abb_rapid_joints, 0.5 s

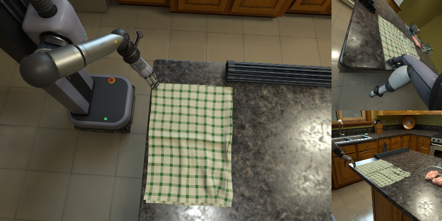R joints 159 36 32 135 -92 -68 120, 417 -152 928, 4 3 -100, 76 -65 1, 81, tips 13 -9 103, 18 87 105, 4 88 105, -10 88 102. Torso joints 660. Camera 519 -581 1767, -2 32 -95, 100 7 0
MoveAbsJ [159.3,36.3,32.3,135.1,-92.4,-68.0,119.8], vmax, fine, tool0;
g_MoveTo 80.6;
Set_thumb [12.5,-8.7,103.4];
Set_index [18.0,86.8,105.0];
Set_middle [3.7,88.1,105.2];
Set_ring [-10.4,87.9,102.1];
Set_torso [659.8];

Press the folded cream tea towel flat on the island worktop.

MoveAbsJ [160.0,40.9,39.8,133.4,-87.5,-75.8,114.7], vmax, fine, tool0;
Set_thumb [12.4,-8.7,103.4];
Set_index [18.0,87.6,105.1];
Set_middle [3.3,87.3,105.1];
Set_ring [-10.4,87.6,102.2];
